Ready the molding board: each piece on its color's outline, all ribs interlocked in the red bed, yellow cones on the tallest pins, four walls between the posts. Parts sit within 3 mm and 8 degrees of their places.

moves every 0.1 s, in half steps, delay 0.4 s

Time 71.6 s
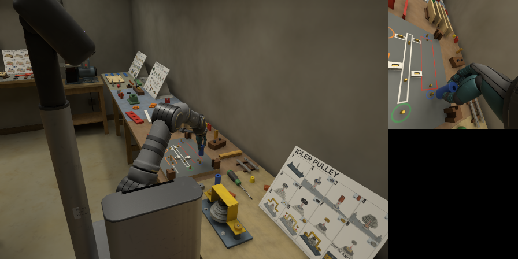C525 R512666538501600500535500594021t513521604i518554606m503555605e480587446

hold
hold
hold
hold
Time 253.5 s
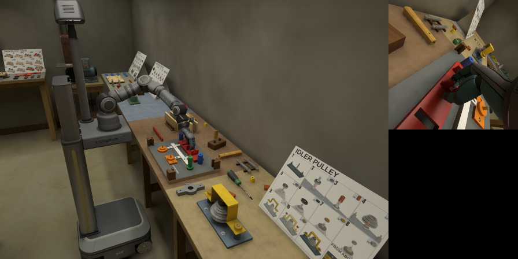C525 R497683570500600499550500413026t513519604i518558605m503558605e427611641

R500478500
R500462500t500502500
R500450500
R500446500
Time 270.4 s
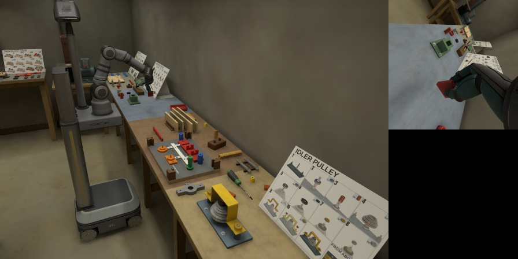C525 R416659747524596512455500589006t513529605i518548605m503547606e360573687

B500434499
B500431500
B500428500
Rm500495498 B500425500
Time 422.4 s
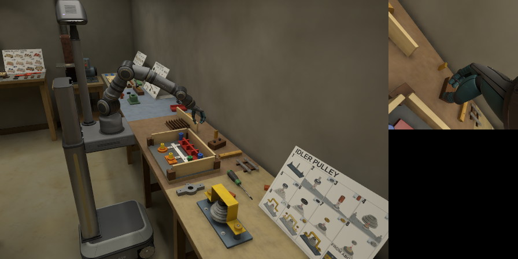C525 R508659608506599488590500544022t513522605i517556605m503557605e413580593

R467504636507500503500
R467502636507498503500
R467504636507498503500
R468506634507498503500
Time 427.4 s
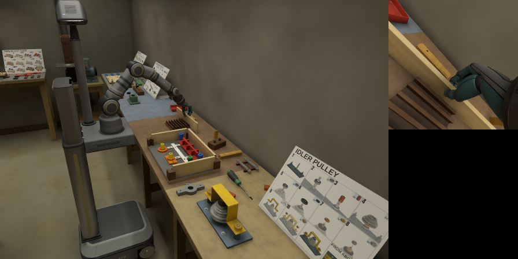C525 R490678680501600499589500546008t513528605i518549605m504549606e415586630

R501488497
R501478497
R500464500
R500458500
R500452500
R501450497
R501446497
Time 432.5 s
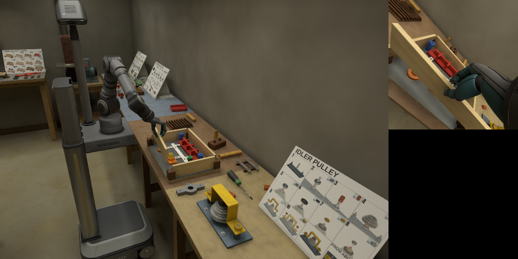C525 R457653546500600500590500543007t514529605i518549606m503547605e395573590

hold
hold
hold
hold
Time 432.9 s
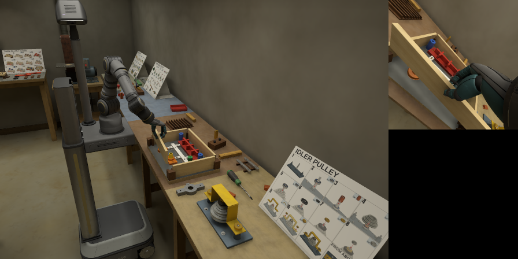C525 R457655546500600500591500543007t514529605i518549606m503547605e395573590

hold
R501498502
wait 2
R501500502500498500500t498515495m501492496
R501502502501496502500
R501502502501492502500
R503502501504490502500
R503502501503488501500
R503504501503490501500
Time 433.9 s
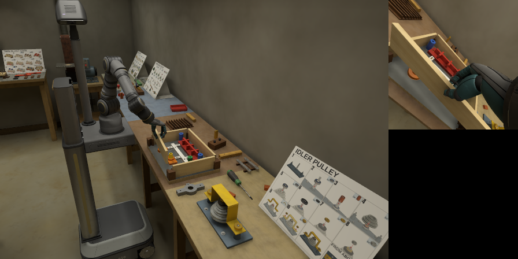C525 R457655546500600500591500543007t514529605i518549606m503547605e395573590

R501508502503492501500
R501514502
R501516502504496502500
R502518499
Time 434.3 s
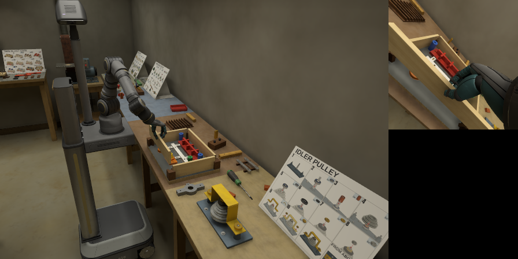C525 R457656546499600501588500547007t513528605i518548605m503547605e397574589

R502520499
R502518499501500502500
hold
R501506502t500515495i500492497
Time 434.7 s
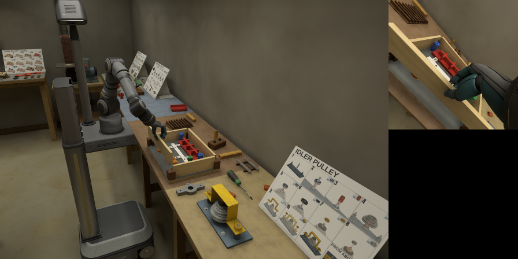C525 R457657546499600502587500550007t513528605i518548605m503547605e398574587

hold
hold
hold
R501498502500502500500
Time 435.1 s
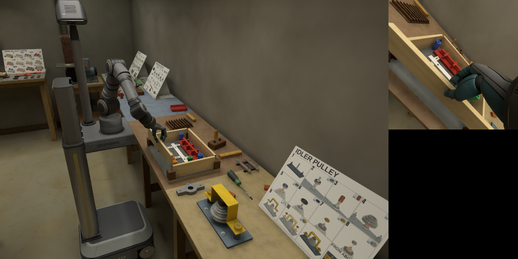C525 R458660546498600504586500550007t513528605i518548605m503547605e400575586

hold
R501500502500504500500
R500500500500504500500
R500500500501506502500
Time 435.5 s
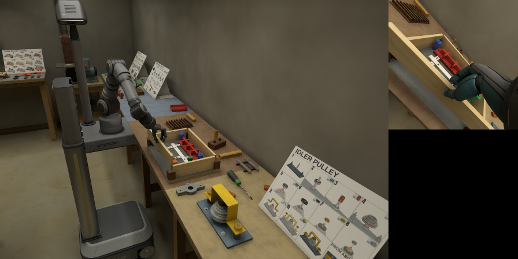C525 R458661546498600504586500550007t513528605i518548605m503547605e400576586

hold
R502500499501506502500t501515495
hold
hold
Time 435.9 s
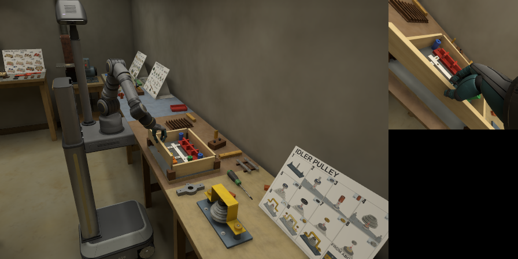C525 R458661546498600504587500549007t513528605i518548605m503547605e400575586

R501500502
hold
hold
hold
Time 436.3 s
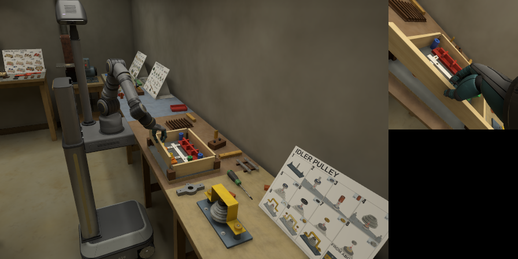C525 R457661546497600504589500546007t513528605i518548605m503547605e400575586

R501498502498500501500
hold
R503498501
hold
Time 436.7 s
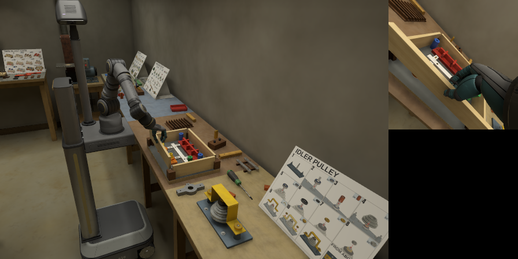C525 R457661546497600504589500546007t513528605i518548605m503547605e400575586

hold
R501498502498498501500
R500502500
R500504500
R502508499
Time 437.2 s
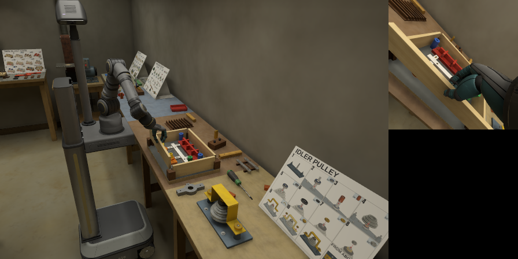C525 R458661546497600504589501546007t513528605i518548605m503547605e400575586

R502508499
R502510499
R500510500
hold
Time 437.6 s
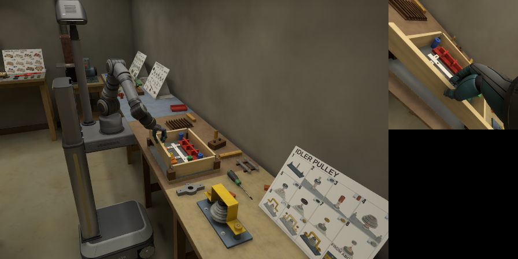C525 R458662546496600503588502547007t513528605i518548605m503547605e400575586

hold
hold
hold
R503500501
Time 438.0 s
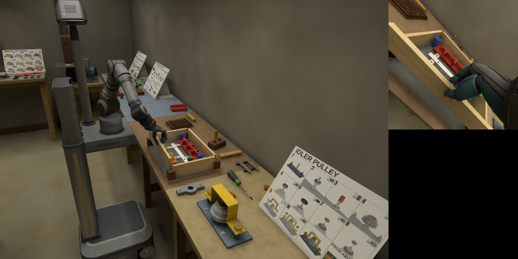C525 R458663546496600503588502547007t513528605i518548605m503547605e401576586

hold
R503502501
R503502501499500498500
R501504502497500499500
R501504502
R501504502497500499500
R501502502496500498500
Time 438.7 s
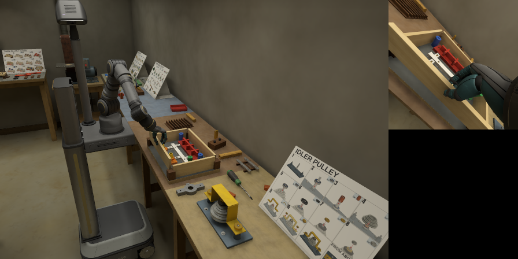C525 R458664546496600503588502547007t513528605i518548605m503547605e401576586

R499504503t501516495
R499504503496500498500
R499504503496500498500
R501504504
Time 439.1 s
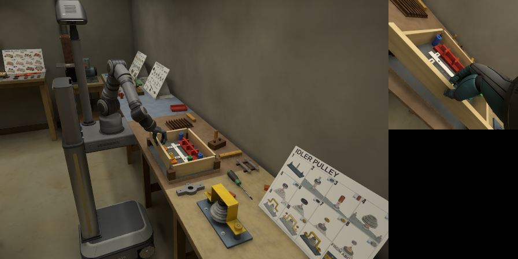C525 R458665546497600502588502547007t513528605i518548605m503547605e401576586

R501504504496500498500
R501506504
R499504503497500499500
hold
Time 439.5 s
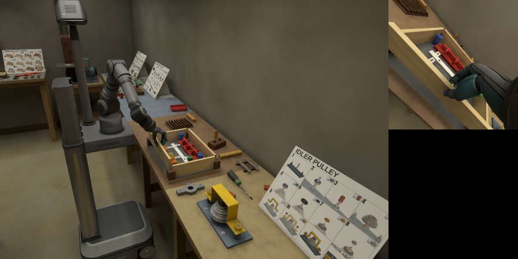C525 R458666546498600500588502547007t514528605i518548605m503547605e401576586

hold
hold
hold
R500500500
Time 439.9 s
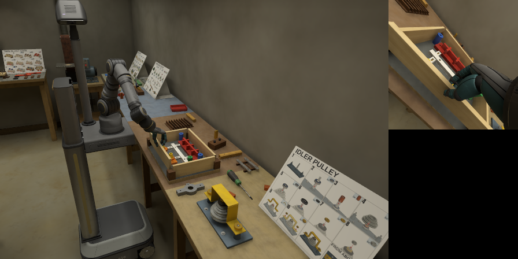C525 R458667546499600498588502547007t514528605i518548605m503547605e400575586

R500502500501500502500
R502504499503500501500
R502506499504500502500
hold
R503504501504500502500
R502504499
R502506499504500502500
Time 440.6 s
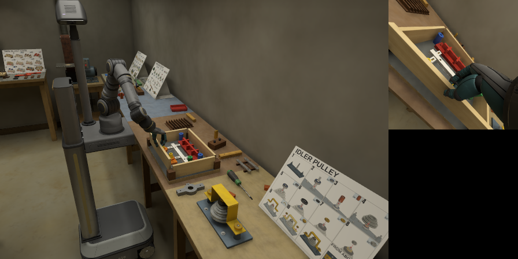C525 R457667546499600498588502547007t514528605i518548605m503547605e401576586

R502506499
hold
hold
hold
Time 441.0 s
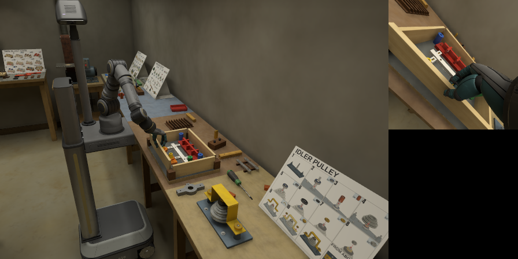C525 R458668546498600500588502547007t514528605i518548605m503547605e402576585

R502500499
hold
R502502499499500498500
R500502500
R500504500497500499500
R501504502497500499500
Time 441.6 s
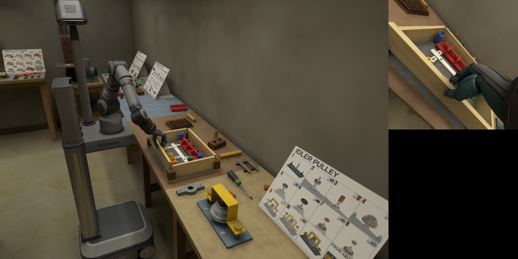C525 R458669546497600502588502547007t514528605i518548605m503547605e403577584

R499504503496500498500
R499504503496500498500
hold
hold
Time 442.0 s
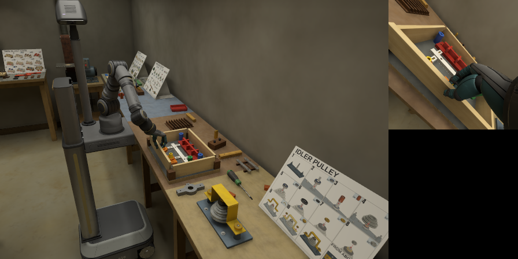C525 R458670546498600501588502547007t514528605i518548605m503547605e403577584

hold
hold
R501500502
R502500503
